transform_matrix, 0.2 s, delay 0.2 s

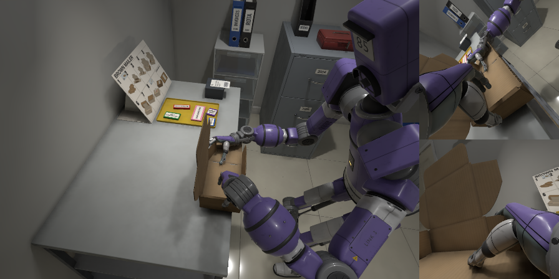R 556 -68 30, 37 85 -39, 83 -11 55, 85, tips 29 0 124, 21 99 126, 4 100 125, -13 100 122. L 484 159 100, 24 -1 -97, 2 100 0, 62, tips 15 -8 125, 21 -85 125, 4 -85 125, -12 -86 121. Base. Camera 519 595 805, 6 -70 -71, -99 -12 4
right matrix: -0.422 0.828 0.369 0.556 0.523 -0.110 0.845 -0.068 0.740 0.550 -0.387 0.030; gripper: 0.085; thumb: 0.029 0.000 0.124; index: 0.021 0.099 0.126; middle: 0.004 0.100 0.125; ring: -0.013 0.100 0.122
left matrix: -0.971 0.019 0.237 0.484 0.018 1.000 -0.007 0.159 -0.237 -0.002 -0.972 0.100; gripper: 0.062; thumb: 0.015 -0.008 0.125; index: 0.021 -0.085 0.125; middle: 0.004 -0.085 0.125; ring: -0.012 -0.086 0.121
base: 0.000 0.000 0.000

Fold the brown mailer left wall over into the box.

right matrix: -0.426 0.826 0.368 0.554 0.535 -0.098 0.839 -0.068 0.730 0.554 -0.400 0.018; gripper: 0.096; thumb: 0.014 -0.017 0.120; index: 0.022 0.099 0.126
left matrix: -0.963 -0.014 0.268 0.503 -0.022 0.999 -0.027 0.091 -0.267 -0.032 -0.963 0.088
